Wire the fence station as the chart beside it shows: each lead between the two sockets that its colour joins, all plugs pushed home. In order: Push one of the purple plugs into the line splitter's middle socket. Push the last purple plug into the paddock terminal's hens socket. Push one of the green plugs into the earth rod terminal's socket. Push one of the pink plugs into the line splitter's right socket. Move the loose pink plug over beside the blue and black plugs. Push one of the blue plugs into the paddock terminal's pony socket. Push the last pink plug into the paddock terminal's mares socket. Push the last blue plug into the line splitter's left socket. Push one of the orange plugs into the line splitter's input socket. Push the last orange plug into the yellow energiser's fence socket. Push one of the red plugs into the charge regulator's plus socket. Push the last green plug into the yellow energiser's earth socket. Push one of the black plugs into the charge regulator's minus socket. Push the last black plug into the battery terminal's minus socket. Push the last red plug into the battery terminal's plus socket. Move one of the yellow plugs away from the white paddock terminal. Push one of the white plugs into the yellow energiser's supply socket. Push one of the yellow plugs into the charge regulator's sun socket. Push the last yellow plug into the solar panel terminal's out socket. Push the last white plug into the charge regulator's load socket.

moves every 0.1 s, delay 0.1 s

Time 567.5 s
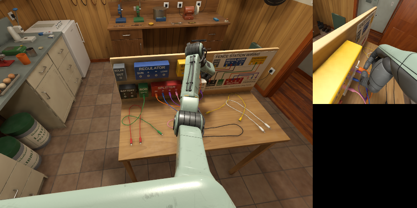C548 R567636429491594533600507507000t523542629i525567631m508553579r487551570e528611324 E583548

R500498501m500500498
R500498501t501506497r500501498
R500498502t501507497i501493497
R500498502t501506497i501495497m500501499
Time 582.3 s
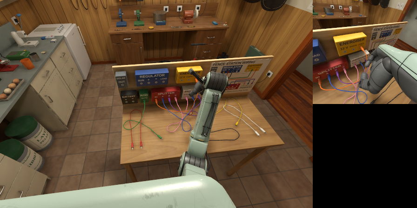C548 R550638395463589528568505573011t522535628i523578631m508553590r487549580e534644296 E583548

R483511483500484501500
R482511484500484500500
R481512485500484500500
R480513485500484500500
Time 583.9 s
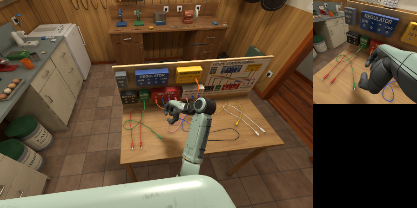C548 R512664367456589488476501597011t522535628i523578631m508553590r487549580e526657279 E583548

R478517489501484500500
R477519490500484500500
R477520491500485500500
R477520492501485500500
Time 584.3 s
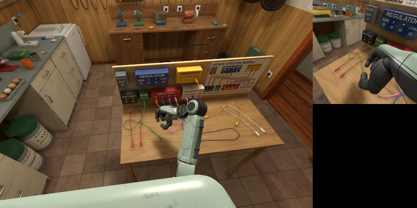C548 R502672362461589479453500588011t522535628i523578631m508553590r487549580e523658278 E583548

R478521493501484500500
R478521494501484500500
R479520495501484500500
R480521495501484500500
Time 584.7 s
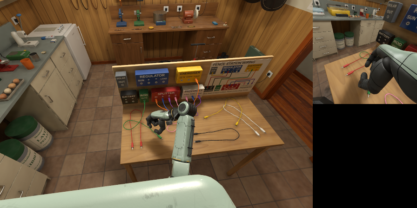C548 R493681358467590471433499574011t522535628i523578631m508553590r487549580e519658279 E583548

R481521495501485500500
R482521495501485500500
R483521495501484500500
R483522496501484500500
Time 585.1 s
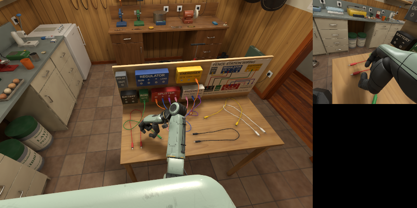C548 R485691356475590465417498556011t522535628i523578631m508553590r487549580e516657282 E583548

R484522496501485500500
R485520497501486500500
R487518497501487499500
R489514498501490499500
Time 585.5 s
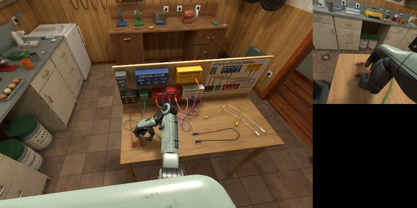C548 R479701354484591461406498534011t522535628i523578631m508553590r487549580e513654287 E583548

R492511499501492500500
R495507500501495500500
R498504500500497500500
R499502500
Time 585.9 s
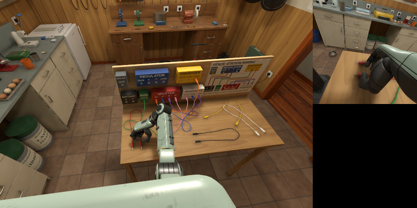C548 R476706354490591460402499522011t522535628i523578631m508553590r487549580e510651291 E583548

hold
R500500500
hold
hold
R500501500
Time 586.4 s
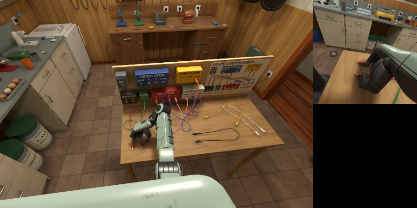C548 R476706354490591460402499520011t522535628i523578631m508553590r487549580e510651292 E583548

R500503500
R499506500500499500500
R499509500500498500500
R499511500500498500500
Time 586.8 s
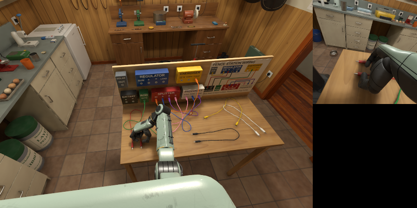C548 R475709354491591459402499519011t522535628i523578631m508553590r487549580e510651292 E583548

R500513500500498500500
R500512500500498500500
R499510500500498500500
R499507500
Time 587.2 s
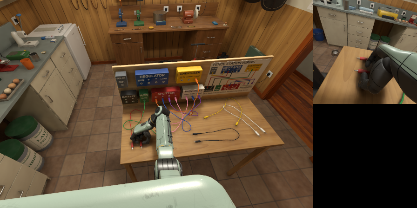C548 R475714354492591459401499516011t522535628i523578631m508553590r487549580e509649294 E583548

R500504500
R500503500
Rt499499501
hold
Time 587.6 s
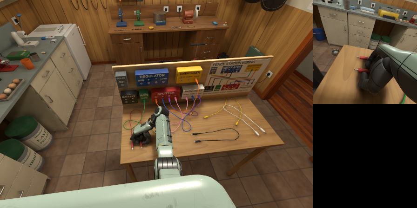C548 R475715354492591459401499516011t523535628i523577630m508553590r487549580e509648295 E583548

hold
Rt499503501i500497501
Rt499504501i500496501
R500503499499500500500i501495500
Rt499503500i501495500
R500503499i501495500
